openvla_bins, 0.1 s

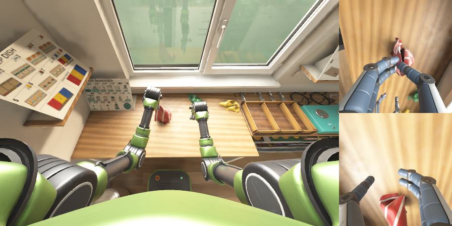R 185 27 933, -7 54 84, -14 83 -54, 53, tips 0 -55 145, 12 14 147, -12 14 147. L -91 -41 853, 1 56 83, -4 -83 56, 0, tips 0 11 145, 12 -1 145, -12 0 146. Base. Head 0 58. Camera 1708, 0 -53 -85

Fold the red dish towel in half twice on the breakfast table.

128 128 128 128 128 128 107 128 128 128 128 128 128 128 128 128 125 138 130 129 127 126 0 128 128 128 128 128 128 128 128 128 128 128 128 128 128
